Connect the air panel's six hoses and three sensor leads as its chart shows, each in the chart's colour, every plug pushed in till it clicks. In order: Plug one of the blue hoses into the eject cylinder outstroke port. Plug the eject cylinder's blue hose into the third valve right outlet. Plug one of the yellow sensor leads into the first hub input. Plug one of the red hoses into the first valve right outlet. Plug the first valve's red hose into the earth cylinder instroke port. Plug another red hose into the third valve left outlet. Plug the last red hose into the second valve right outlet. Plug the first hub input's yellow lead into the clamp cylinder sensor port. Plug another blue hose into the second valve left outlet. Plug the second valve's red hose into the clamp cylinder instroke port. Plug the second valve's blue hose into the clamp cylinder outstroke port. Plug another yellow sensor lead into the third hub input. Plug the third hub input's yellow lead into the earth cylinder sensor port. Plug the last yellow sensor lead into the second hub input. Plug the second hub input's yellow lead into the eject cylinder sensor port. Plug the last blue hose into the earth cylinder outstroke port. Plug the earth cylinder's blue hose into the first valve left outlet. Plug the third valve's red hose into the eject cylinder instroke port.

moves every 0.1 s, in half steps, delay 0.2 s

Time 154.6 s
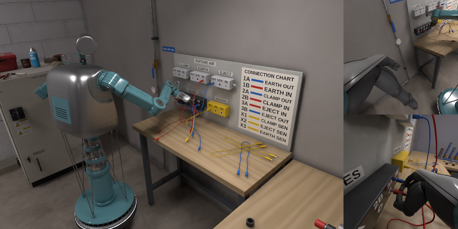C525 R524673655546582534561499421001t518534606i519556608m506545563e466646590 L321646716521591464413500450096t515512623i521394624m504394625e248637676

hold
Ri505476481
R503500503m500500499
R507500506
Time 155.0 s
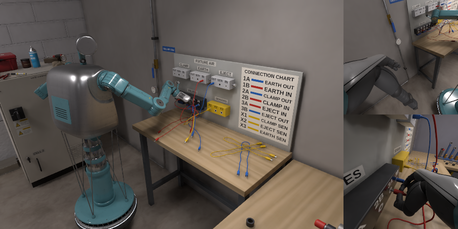C525 R524673655546582534561499421001t517535606i519557609m506545563e466646590 L321646716521591464413500450096t515512623i521394624m504394625e248637676

R510500509
R512500512
R512500512
R512498512
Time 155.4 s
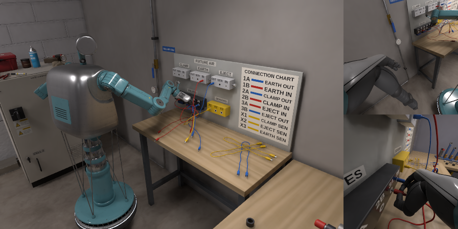C525 R525673656546582534561499421000t517536606i518557609m506545563e466645592 L321646716521591464413500450096t515512623i521394624m504394625e248637676

R515498515
R516498517
hold
R509496511
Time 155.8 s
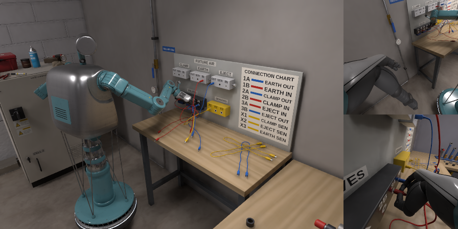C525 R526673657546582534561498421000t517536606i518557609m506545563e466645594 L321646715521591464413500450096t515512623i521394624m504394625e248637676

hold
hold
R505498507
R502500504
R499500498
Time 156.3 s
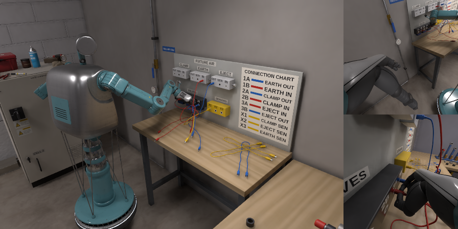C525 R526673657546582534561498421000t517536606i518557609m506545563e466645593 L321646715521591464413500450096t515512623i521394624m504394625e248637676

R496502495
hold
R497500497t503521486i505478484
Rt502520487i505480485
